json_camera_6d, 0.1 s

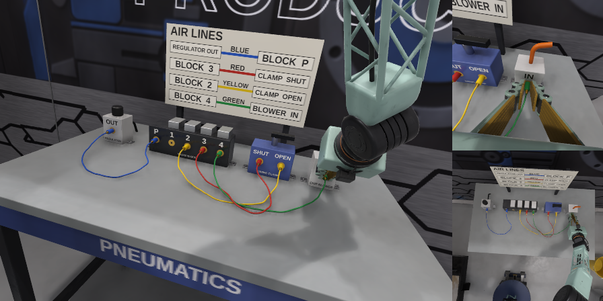R 301 68 743, 13 31 94, 96 20 -20, 17. Camera 1241, 11 -92 -38
{"arm": {"position": [0.301, 0.068, 0.743], "rotation": [0.248, -0.929, 0.275, 0.960, 0.198, -0.197], "gripper": 0.017}}

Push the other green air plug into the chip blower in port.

{"arm": {"position": [0.301, 0.068, 0.741], "rotation": [0.249, -0.925, 0.286, 0.961, 0.199, -0.192], "gripper": 0.025}}
